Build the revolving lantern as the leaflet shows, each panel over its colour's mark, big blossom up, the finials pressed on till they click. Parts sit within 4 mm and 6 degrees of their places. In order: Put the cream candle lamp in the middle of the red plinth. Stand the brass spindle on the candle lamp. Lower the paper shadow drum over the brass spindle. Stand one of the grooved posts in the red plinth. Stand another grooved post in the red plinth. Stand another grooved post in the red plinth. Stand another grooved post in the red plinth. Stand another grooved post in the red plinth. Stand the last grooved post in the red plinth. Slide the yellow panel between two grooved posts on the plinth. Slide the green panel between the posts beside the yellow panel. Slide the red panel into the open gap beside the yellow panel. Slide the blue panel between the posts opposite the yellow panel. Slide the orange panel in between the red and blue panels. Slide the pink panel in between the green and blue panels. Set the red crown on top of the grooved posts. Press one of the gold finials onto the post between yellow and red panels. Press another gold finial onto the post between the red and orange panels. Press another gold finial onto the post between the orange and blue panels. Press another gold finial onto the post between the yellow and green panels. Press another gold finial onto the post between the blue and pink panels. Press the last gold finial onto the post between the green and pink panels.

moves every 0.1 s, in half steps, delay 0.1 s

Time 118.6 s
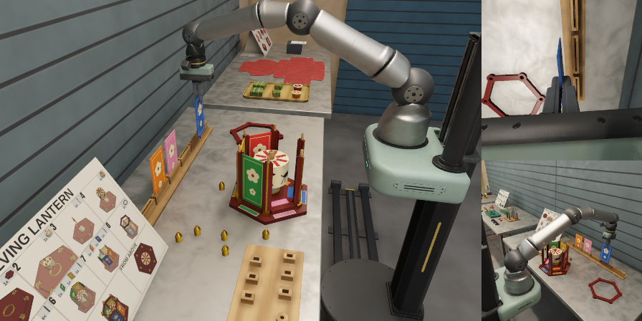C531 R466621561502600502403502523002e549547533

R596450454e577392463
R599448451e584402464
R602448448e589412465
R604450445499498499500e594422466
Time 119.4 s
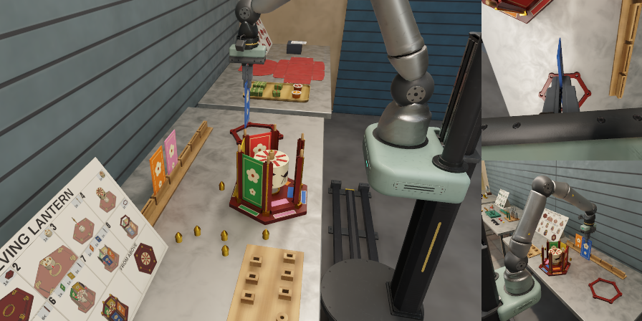C531 R510599539502600503402501522002e588506517

R603452450
R606450450
R610450449
R604454451500498497500
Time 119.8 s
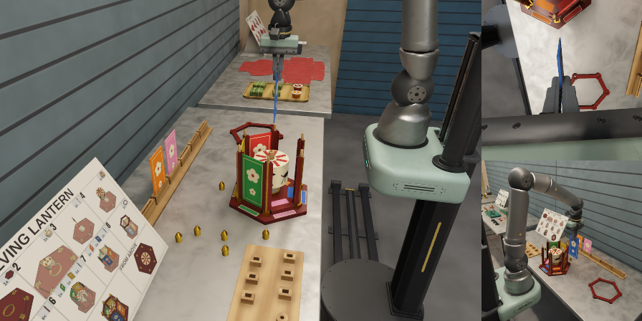C531 R534589528501600502402501521002e613498512

R594458455
R571466465
R549476477
R525486488
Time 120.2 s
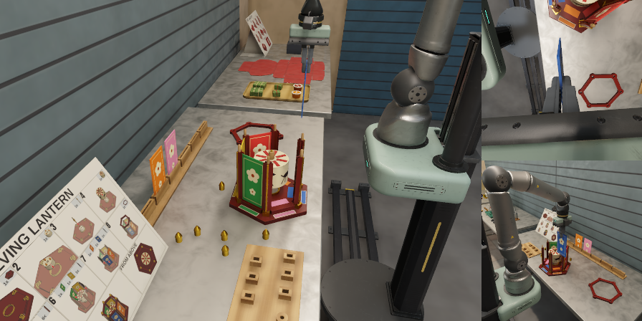C531 R552581519501600503402501520002e637497508

hold
R500498500500500500500
hold
hold
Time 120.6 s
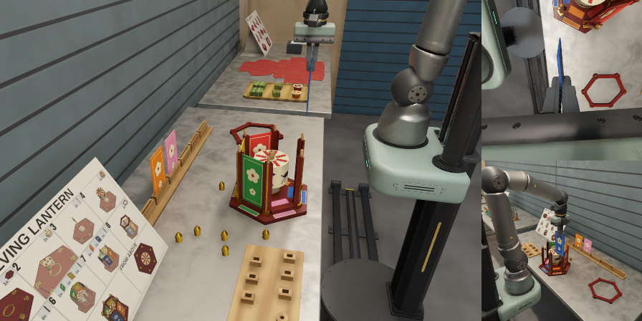C531 R554580518502600502402502520002e641497508

B500505500
B500518500
B500533500
B500546501
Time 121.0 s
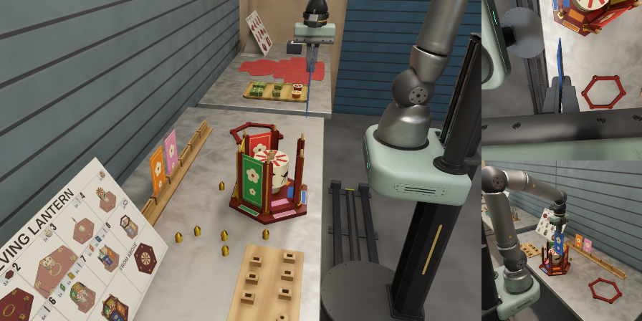C531 R553580514502600502402501520002e641497505

B499554501
B499556501
B500552500
B500542500
